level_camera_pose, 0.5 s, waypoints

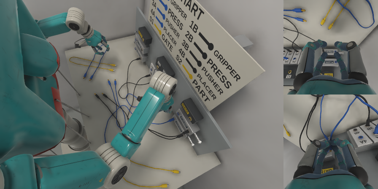R 145 588 250, 21 98 4, 69 -18 70, 6, tips 0 -6 121, 8 0 122, 0 13 124, -13 0 124. L -159 603 598, 40 90 17, -87 31 39, 31, tips 0 22 123, 22 0 123, 0 -22 123, -22 0 123. Base. Camera 764, 8 88 47, 100 -9 0
R536647312521598504569482570006t500500500i500500500m500500500r500500500 L460651399540590517413531539031t500500500i500500500m500500500r500500500 B500500500

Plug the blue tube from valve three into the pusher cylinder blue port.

R535643301519598509542484589000t500509495i485500490m500479488r521500488 Lt500501500
